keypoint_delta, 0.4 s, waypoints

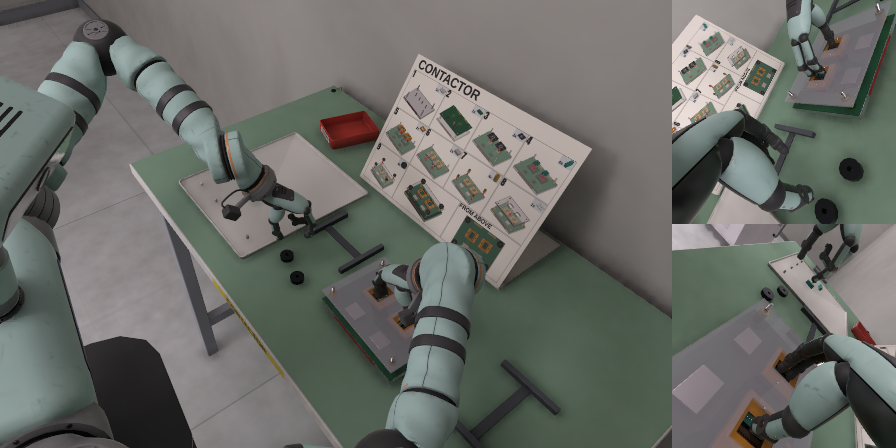R 98 740 548, 0 100 0, -56 0 83, 53, tips 13 6 104, 18 72 105, 4 72 105. L -77 690 671, 0 100 0, -99 0 -11, 26, tips 13 -13 105, 12 -66 106, 5 -37 62. Base. Camera 1647, 0 70 71, 100 0 0

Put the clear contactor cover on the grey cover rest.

R500500500492500512508500488t500508500i500492500m500492500 L500500500505500500496500499t500500500i500501500m500500500 B500500500
